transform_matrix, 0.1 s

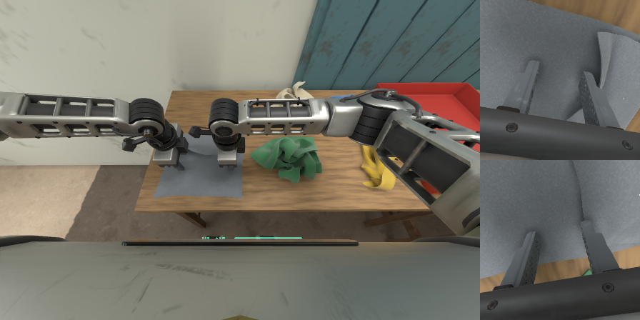R 365 32 820, 10 0 -99, 99 1 10, 45. L 366 190 820, 11 0 -99, 99 1 11, 45. Base. Head 0 60. Camera 107 0 1268, 50 0 -87, 0 -100 0
right matrix: -0.011 0.994 0.104 0.365 1.000 0.011 0.002 0.032 0.001 0.104 -0.995 0.820; gripper: 0.045
left matrix: -0.010 0.994 0.106 0.366 1.000 0.010 0.004 0.190 0.003 0.106 -0.994 0.820; gripper: 0.045
base: 0.000 0.000 0.000
head: 0.001 1.048

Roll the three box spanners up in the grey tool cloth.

right matrix: -0.012 0.995 0.104 0.353 1.000 0.011 0.002 0.032 0.001 0.104 -0.995 0.820
left matrix: -0.011 0.994 0.106 0.354 1.000 0.010 0.004 0.190 0.003 0.106 -0.994 0.819
